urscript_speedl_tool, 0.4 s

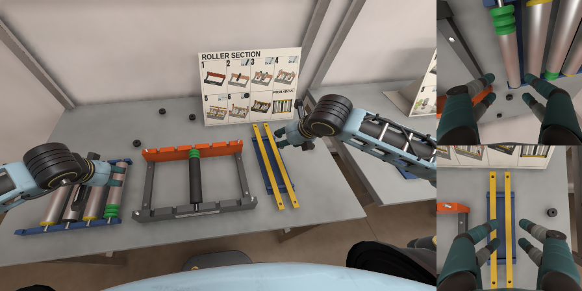R 234 467 356, 0 91 41, 99 -5 11, 30, tips 19 -23 131, 19 23 131, -19 23 131, -19 -23 131. L -338 498 239, -12 93 35, -99 -15 6, 46, tips 19 31 131, 19 -31 131, -19 -31 131, -19 31 131. Base. Camera 613, 0 81 58, 100 0 0

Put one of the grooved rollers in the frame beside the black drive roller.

speedl(in_tool([0.000, -0.001, 0.000, 0.00, 0.00, 0.00]), a=5) # right
rq_move(187) # right
set_thumb([0.000, 0.000, 0.000]) # right
set_index([0.000, 0.000, 0.000]) # right
set_middle([0.000, 0.000, 0.000]) # right
set_ring([0.000, 0.000, 0.000]) # right
speedl(in_tool([0.007, 0.015, 0.014, -0.01, -0.01, -0.18]), a=5) # left
rq_move(150) # left
set_thumb([0.000, 0.000, 0.000]) # left
set_index([0.000, 0.000, 0.000]) # left
set_middle([0.000, 0.000, 0.000]) # left
set_ring([0.000, 0.000, 0.000]) # left
set_base([0.000, 0.000, 0.000])
